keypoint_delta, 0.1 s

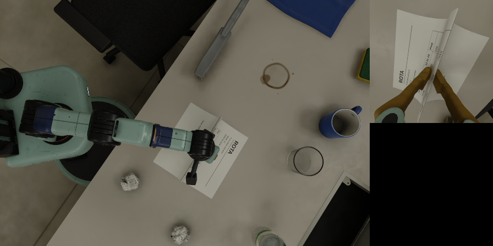R 39 954 30, 5 100 -2, -85 5 52, 2. Camera 1000, -1 99 11, 100 1 0

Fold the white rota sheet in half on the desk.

R490457505517496489509500493
